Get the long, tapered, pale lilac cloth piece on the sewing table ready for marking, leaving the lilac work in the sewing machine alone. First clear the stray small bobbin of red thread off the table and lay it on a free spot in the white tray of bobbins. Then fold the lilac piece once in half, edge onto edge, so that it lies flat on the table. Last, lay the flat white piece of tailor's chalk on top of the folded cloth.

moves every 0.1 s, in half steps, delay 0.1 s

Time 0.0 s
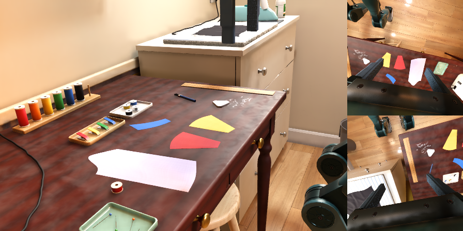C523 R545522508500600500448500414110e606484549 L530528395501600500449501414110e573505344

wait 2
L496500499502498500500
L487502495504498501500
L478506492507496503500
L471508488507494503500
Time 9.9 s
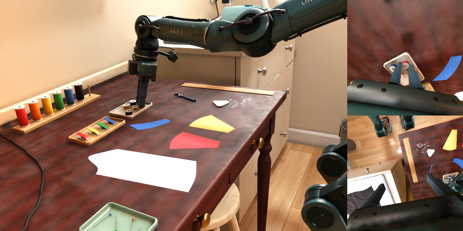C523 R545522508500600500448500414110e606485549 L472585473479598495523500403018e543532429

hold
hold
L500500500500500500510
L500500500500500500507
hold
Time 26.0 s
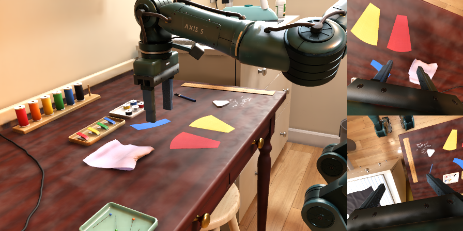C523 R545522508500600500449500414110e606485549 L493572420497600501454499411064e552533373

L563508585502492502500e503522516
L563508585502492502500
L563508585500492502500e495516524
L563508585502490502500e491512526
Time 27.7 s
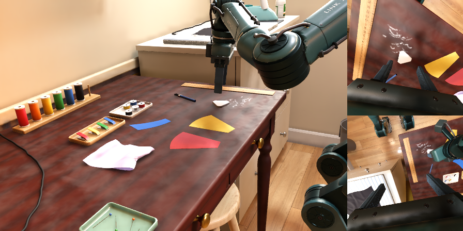C523 R545522508500600500449500414110e606485549 L529576468490599503470500404064e547539393

L498540502
L498550502
L498550502502500502500
L498540502
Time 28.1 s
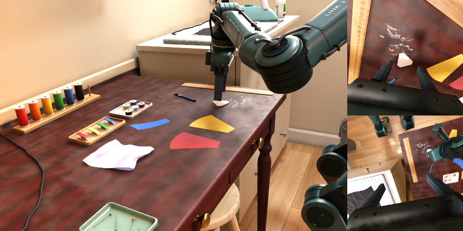C523 R545522508500600500449500414110e606485549 L529584468490599503470500404064e549542393

L500530502
L500514502500500500500
L500506500
hold
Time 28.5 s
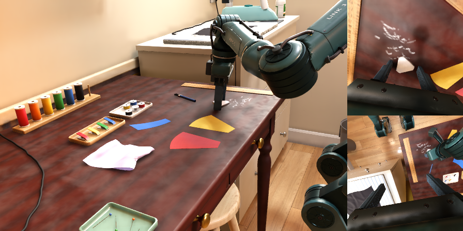C523 R546522508500600500449500414110e606485549 L529588468490599503471500404064e550543393

hold
L500506500500500500475
hold
hold
hold
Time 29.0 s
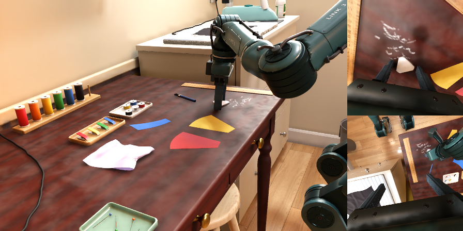C523 R546522508500600500449500414110e606485549 L529588468490599503471500404051e550543393

hold
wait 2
L500506500502500500494
hold
hold
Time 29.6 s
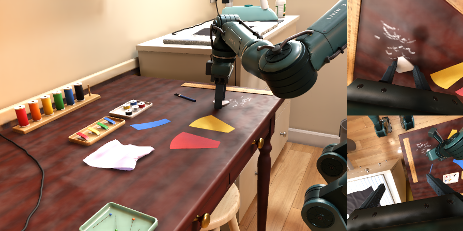C523 R546522508500600500449500414110e606485549 L529588468490599503471500404043e550543393

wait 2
L500486500
L498462498
L485434487500500500500
L472422473
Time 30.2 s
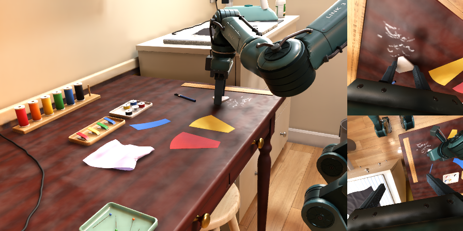C523 R545522508500600500449500414110e606485549 L527581467490599504471501404043e548541392

L451442451
L435470436
L425490426
L423496426
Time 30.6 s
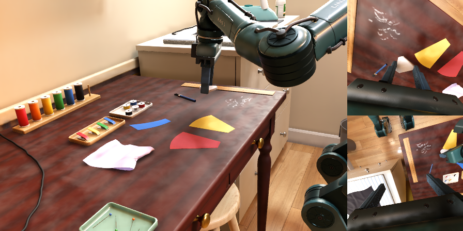C523 R545522508500600500449500414110e606485549 L517573457490599504470501404043e547536387

L423498426
L423500426e503470467
L423500424
L423498426
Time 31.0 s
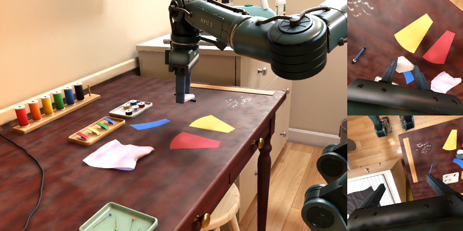C523 R545522508500600500449500414110e606485549 L500573441490599504471501404043e548530378

L425500426
L423500426
L423498424
L425500426
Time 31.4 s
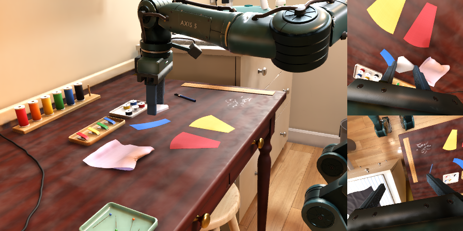C523 R545522508500600500449500414110e606485549 L482573423491600504471501404043e547526376

L425502426
L426510430
L436530438
L449550452
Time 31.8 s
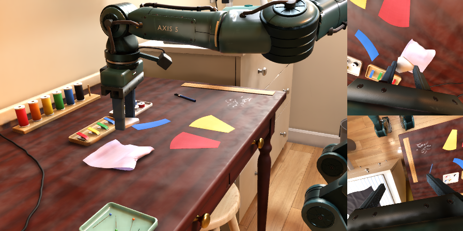C523 R545522508500600500449500414110e606484549 L467575409491600504470501404043e543523382

L469560472
L485558489
L496548499
L498534500
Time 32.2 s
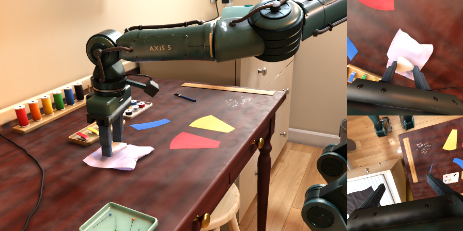C523 R545522508500600500449500414110e606484549 L462587405491599503470500405043e542525389

L500516502
hold
hold
hold
L500500500500500500500
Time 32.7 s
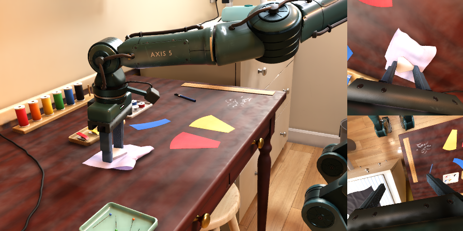C523 R546522508500600500449500414110e606485549 L462588405490599503470500405043e542526390

hold
hold
hold
L500502500500500500511
hold
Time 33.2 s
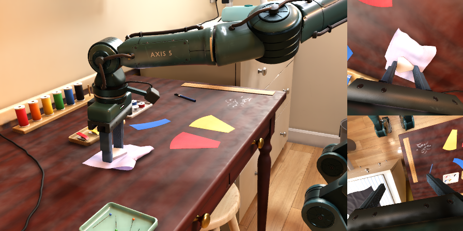C523 R545522508500600500449500414110e606485549 L462588405490599503470500405045e542526389

hold
hold
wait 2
L500484500
L502462502
